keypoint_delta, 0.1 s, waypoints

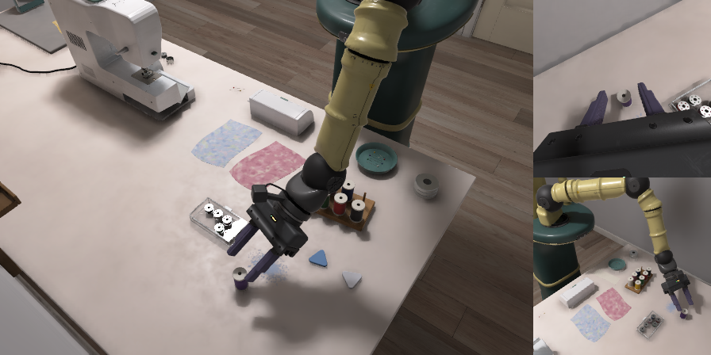R -70 689 395, -67 61 -43, -54 0 84, 54. Camera 1514, -3 75 66, 100 4 0

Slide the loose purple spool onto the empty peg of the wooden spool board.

R500508500498497498498497497
